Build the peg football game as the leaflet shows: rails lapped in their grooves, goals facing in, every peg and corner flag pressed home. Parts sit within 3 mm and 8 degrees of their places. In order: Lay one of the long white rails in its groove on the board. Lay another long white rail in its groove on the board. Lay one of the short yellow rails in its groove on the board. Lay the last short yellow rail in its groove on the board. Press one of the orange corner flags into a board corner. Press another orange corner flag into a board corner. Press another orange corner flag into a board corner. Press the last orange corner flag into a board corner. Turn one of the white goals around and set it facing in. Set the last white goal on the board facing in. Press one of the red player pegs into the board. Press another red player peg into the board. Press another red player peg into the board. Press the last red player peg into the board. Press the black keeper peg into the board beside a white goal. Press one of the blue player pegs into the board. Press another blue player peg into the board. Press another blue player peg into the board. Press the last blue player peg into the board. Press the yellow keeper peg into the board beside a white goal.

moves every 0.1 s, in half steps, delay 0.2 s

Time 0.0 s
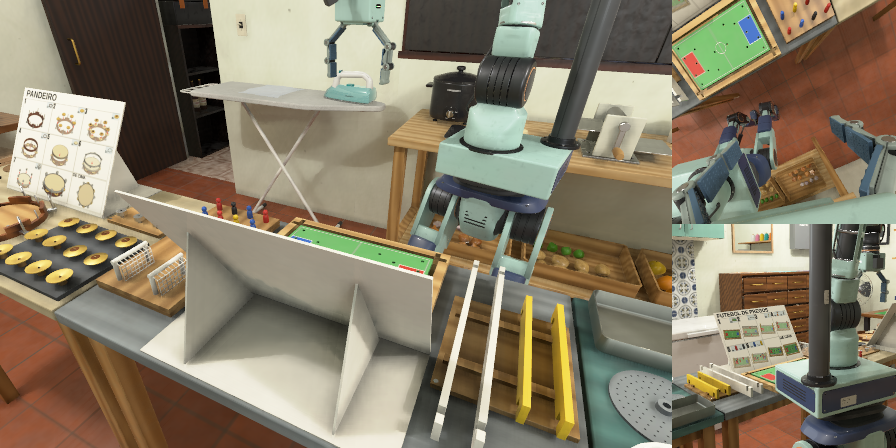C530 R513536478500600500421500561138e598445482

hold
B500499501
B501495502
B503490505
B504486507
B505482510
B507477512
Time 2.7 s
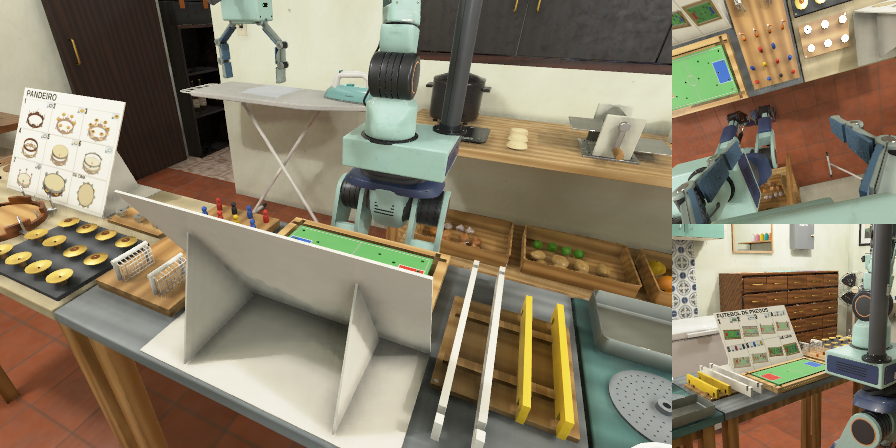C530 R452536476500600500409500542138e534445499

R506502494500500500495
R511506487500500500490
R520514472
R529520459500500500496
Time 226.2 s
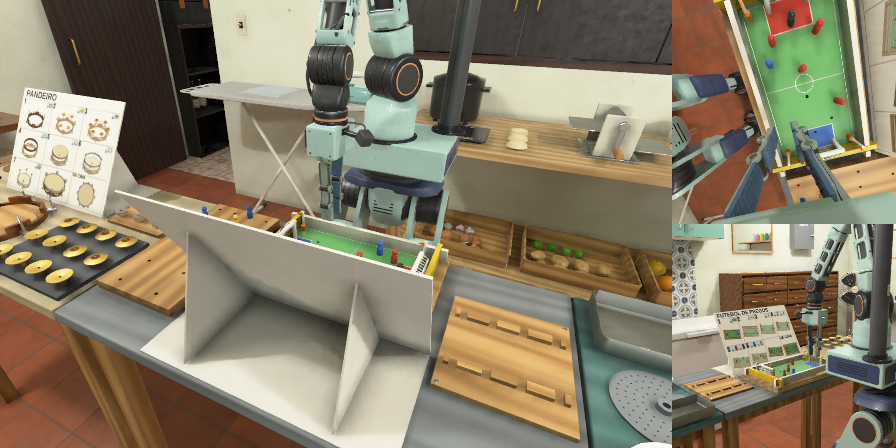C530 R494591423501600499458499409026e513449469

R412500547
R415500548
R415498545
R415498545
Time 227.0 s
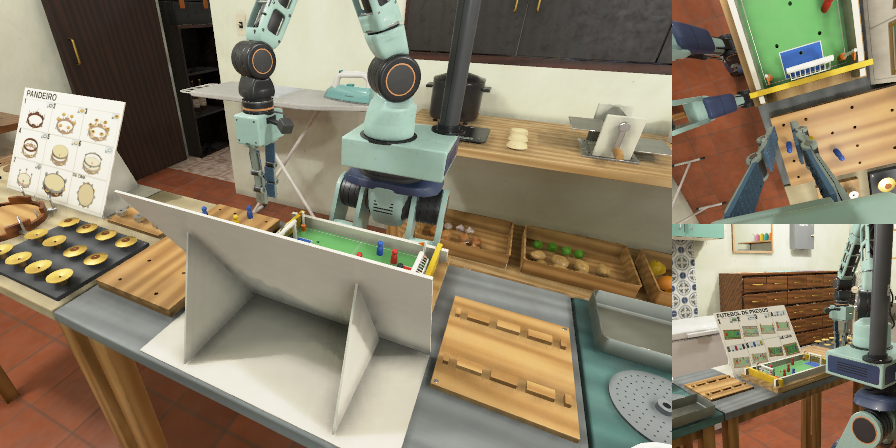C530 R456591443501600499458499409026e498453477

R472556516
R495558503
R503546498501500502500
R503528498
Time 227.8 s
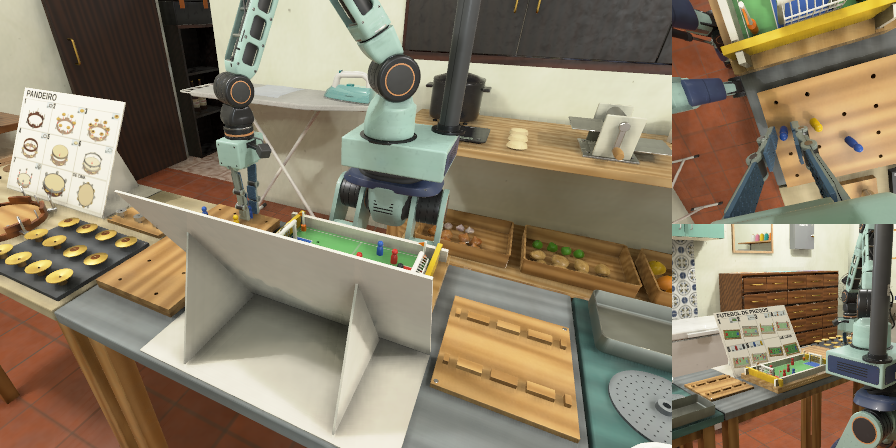C530 R447606448500600499458500409026e484461474

R500500500500500500495
hold
R501498502
hold
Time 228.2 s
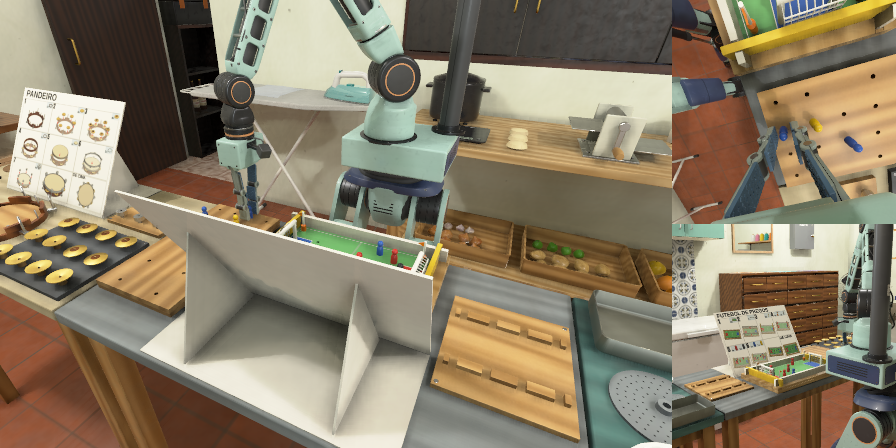C530 R447606448500600499458500409021e484461474

R500500500500500500479
hold
hold
hold
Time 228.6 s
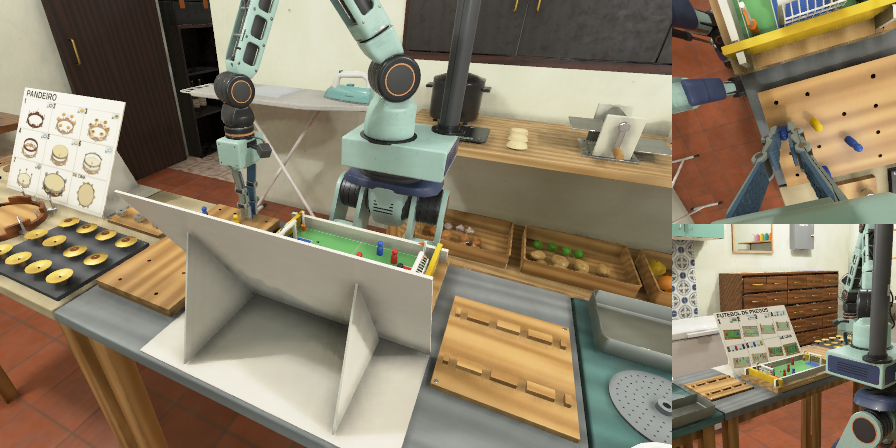C530 R447606448500600499458500409013e484461474

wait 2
R497492499
R497482499
R500464500
R502448499
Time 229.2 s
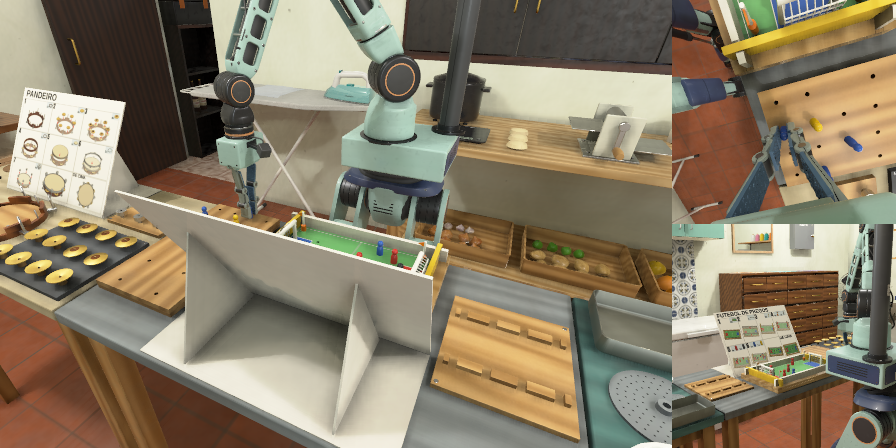C530 R447605448500600499458500409013e485460475

R509434495
R517434485
R540456465
R562482447
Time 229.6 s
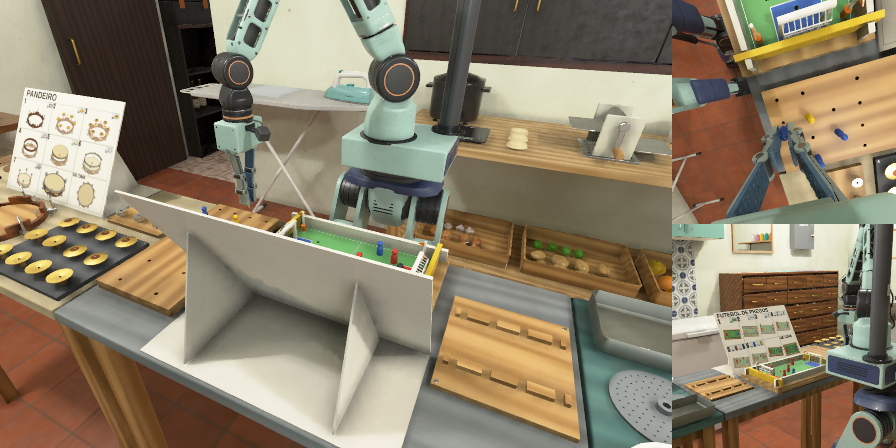C530 R448593447500600499458499409012e496454478

R571496439
R571500439
R567500440
R565500441
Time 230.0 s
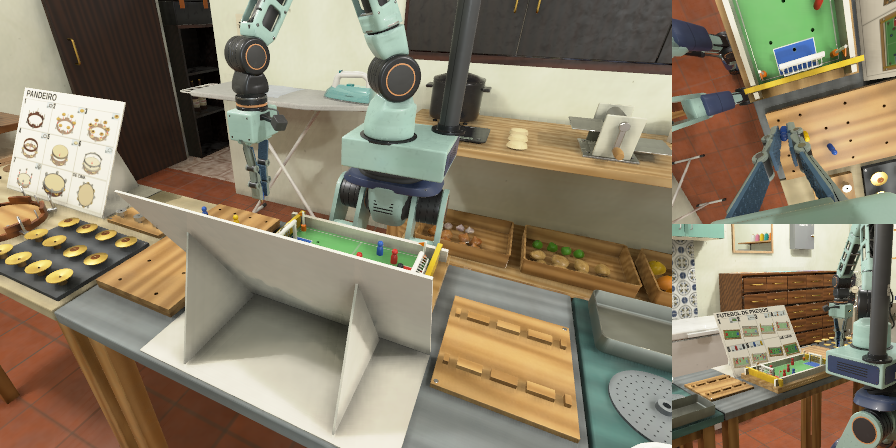C530 R461589436500600500458500409012e503451473

R564498444
R564496444
R565494441
R567496440
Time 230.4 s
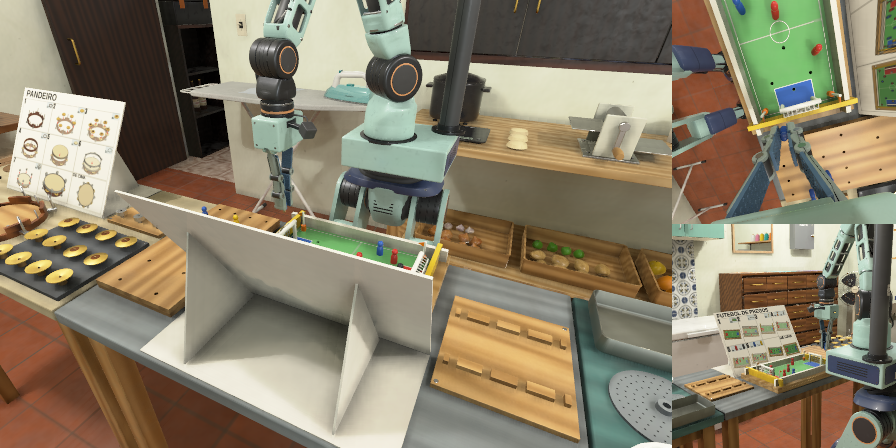C530 R476588424500600500458500409012e508450469

R567500440
R568504442
R564518446
R556534453
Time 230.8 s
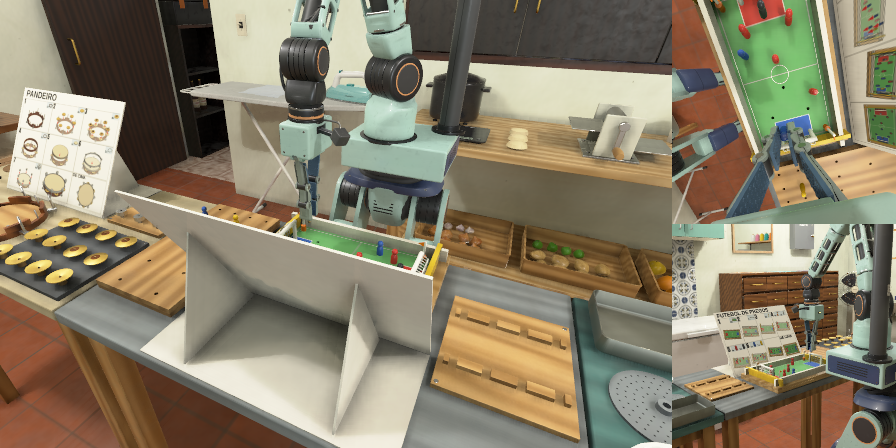C530 R491588411500600500458500409012e511451462

R533550473
R512556493
R499544503
R498528501
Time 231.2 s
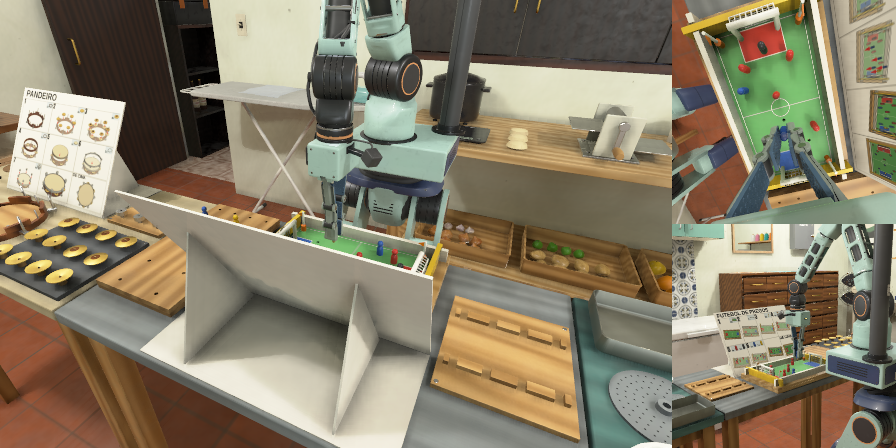C530 R500596403500600500458500409012e508456452

R497512499
hold
R500500500
hold
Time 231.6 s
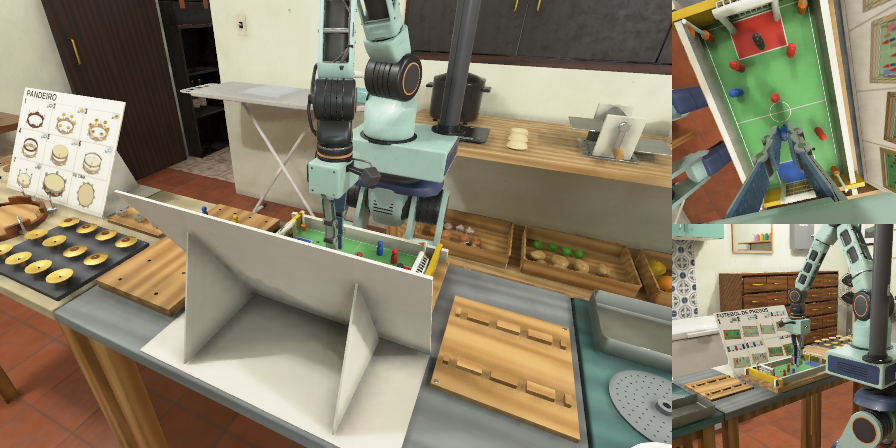C530 R500602403500600499458500409012e506457449

hold
R500502500
R499504498
R499504498
hold
R500502500
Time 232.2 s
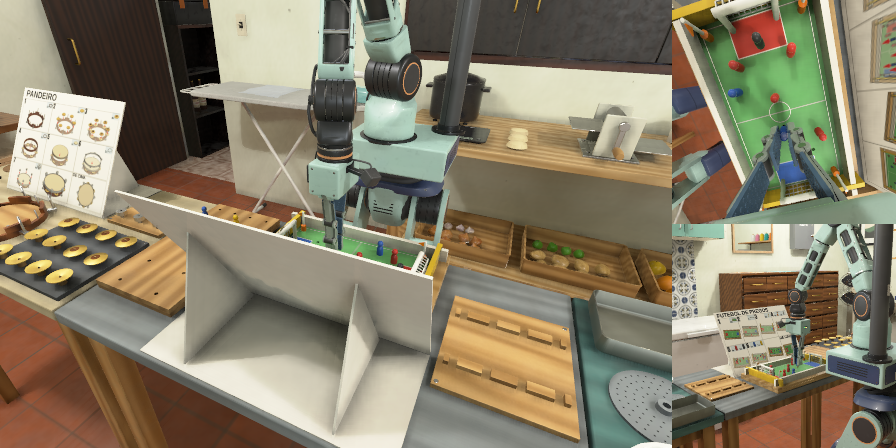C530 R500602403500600499458500409012e506458449

hold
hold
hold
hold
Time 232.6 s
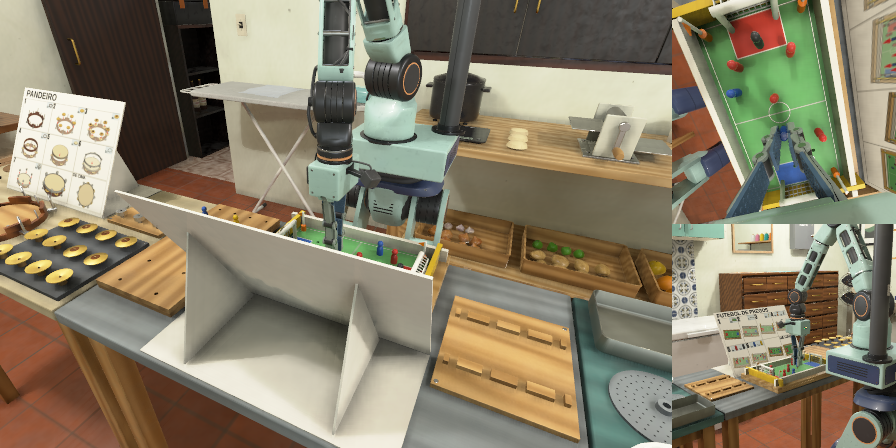C530 R500603403500600499458500409012e506458449

hold
R500502500
hold
R498502501
R498502501
R500502500
R501502502
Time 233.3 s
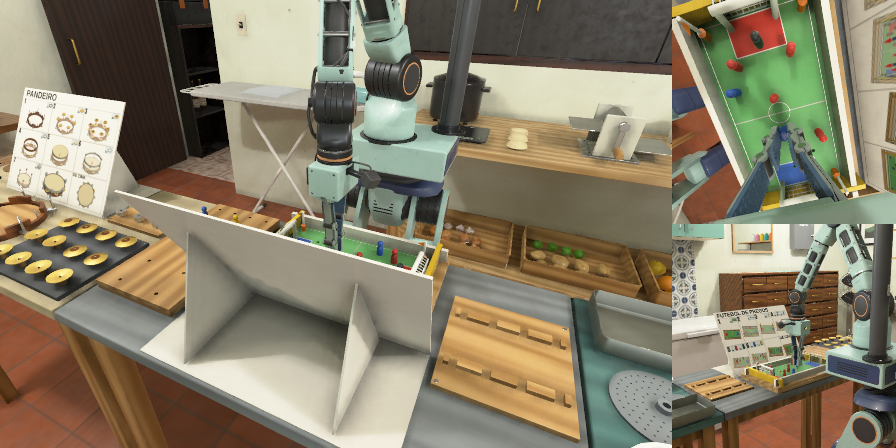C530 R500603403500600499458500409012e505458448

R501504502
R500504500
R500504500
R500504500
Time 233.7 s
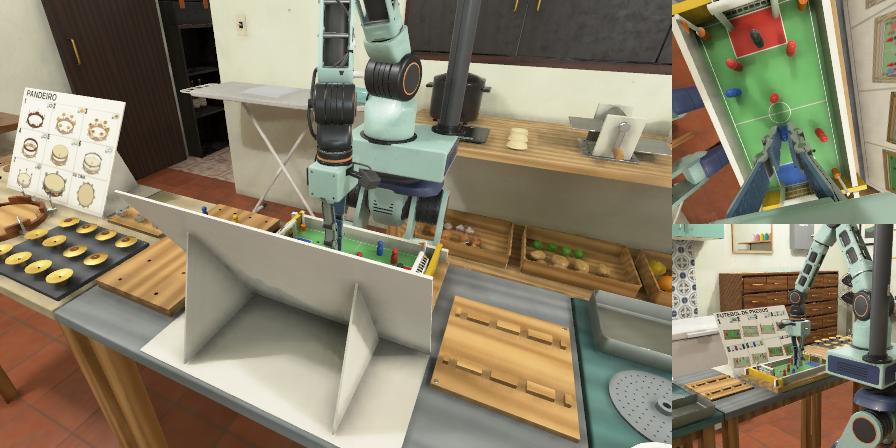C530 R500604403500600499458499409012e505458448

R500504500
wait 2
R500504500
hold
R502506499
hold
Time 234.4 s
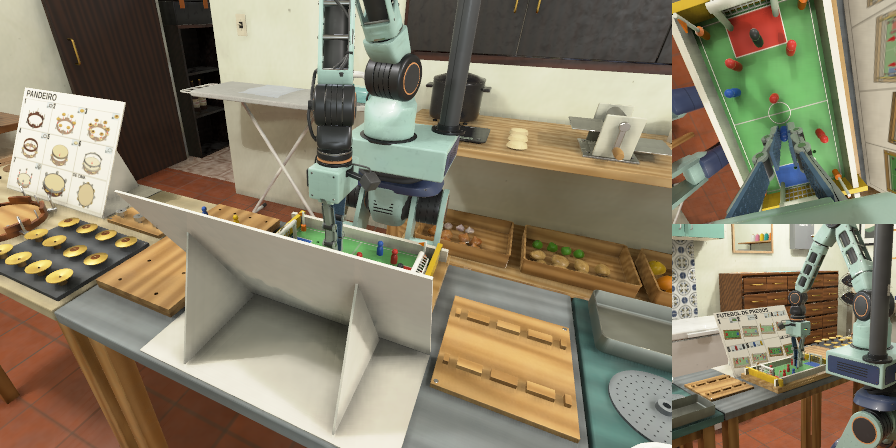C530 R500604403500600499458499409012e505458448

R503508501
R503510501
R503510501
R503510501
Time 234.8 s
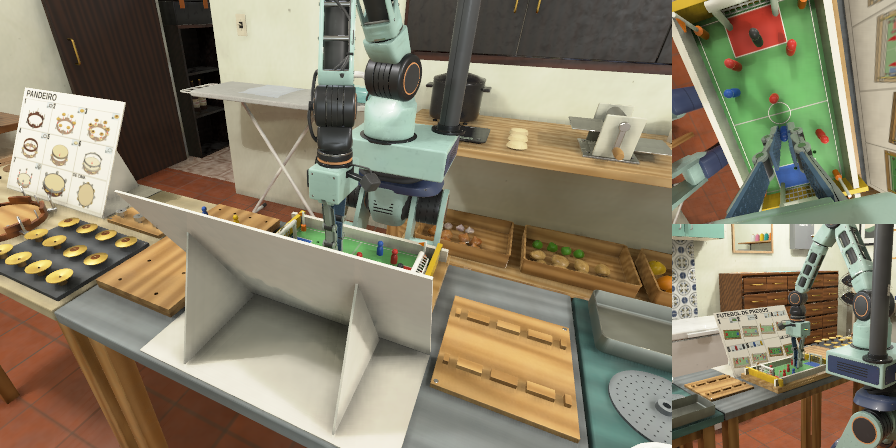C530 R500604403500600499458499409012e505459447

R503510501
R503512501
hold
R501510502
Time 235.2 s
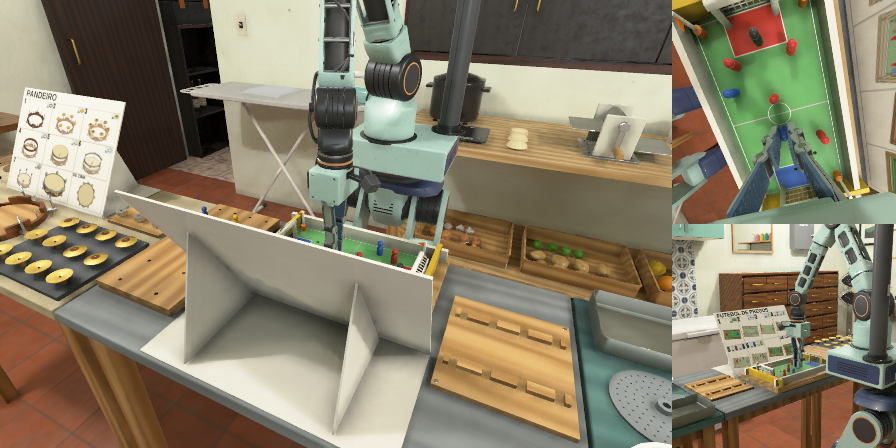C530 R500605403500600499458499409012e505459446

R501510502
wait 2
R500506500
R502504499500500500514
R502502499500500500509
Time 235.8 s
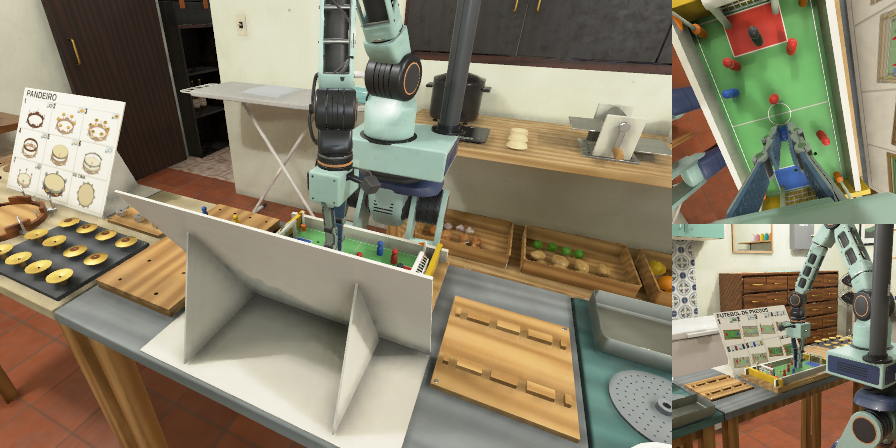C530 R500606403500600499458499409012e505459446

hold
hold
hold
hold
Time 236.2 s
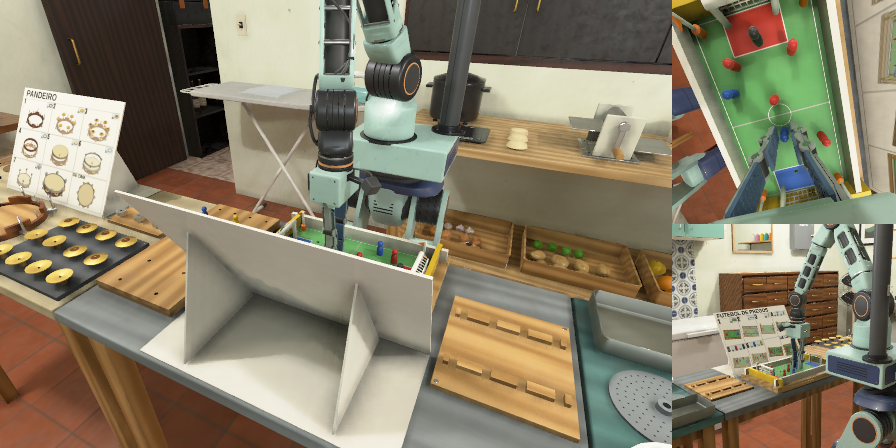C530 R500606403500600499458499409022e505459446

R500492500
R502482499
R501466502
R496452505
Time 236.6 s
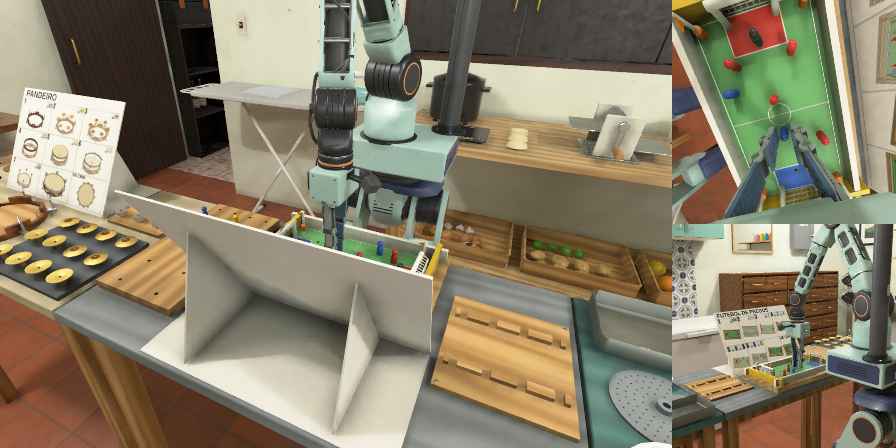C530 R500604403500600499458499409022e506458447

R478444510
R459444517
R438464520
R422486525502500499504
